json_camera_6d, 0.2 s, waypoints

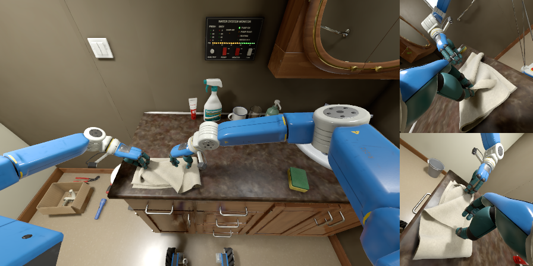R -74 134 637, 0 70 72, -96 -20 20, 33, tips 15 23 124, 21 70 126, 4 71 125. L -246 146 672, 31 67 68, -95 19 25, 0, tips 14 -37 125, 21 -50 126, 2 -49 125. Base. Head 0 46. Camera 1452, 0 -70 -72
{"right": {"position": [-0.074, 0.134, 0.637], "rotation": [-0.280, 0.690, -0.668, -0.960, -0.198, 0.197], "gripper": 0.033, "thumb": [0.015, 0.023, 0.124], "index": [0.021, 0.070, 0.126], "middle": [0.004, 0.071, 0.125]}, "left": {"position": [-0.246, 0.146, 0.672], "rotation": [-0.039, 0.718, -0.695, -0.951, 0.187, 0.246], "gripper": 0.000, "thumb": [0.014, -0.037, 0.125], "index": [0.021, -0.050, 0.126], "middle": [0.002, -0.049, 0.125]}, "base": [0.000, 0.000, 0.000], "head": [0.000, 0.798]}

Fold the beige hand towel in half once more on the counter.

{"right": {"position": [-0.081, 0.137, 0.639], "rotation": [-0.280, 0.691, -0.666, -0.960, -0.202, 0.195], "gripper": 0.033, "thumb": [0.015, 0.022, 0.125], "index": [0.021, 0.071, 0.126], "middle": [0.004, 0.071, 0.125]}, "left": {"position": [-0.246, 0.146, 0.672], "rotation": [-0.040, 0.718, -0.695, -0.951, 0.186, 0.246], "gripper": 0.000, "thumb": [0.019, -0.072, 0.108], "index": [0.018, -0.026, 0.113], "middle": [0.005, -0.038, 0.119]}, "base": [0.000, 0.000, 0.000], "head": [0.001, 0.798]}
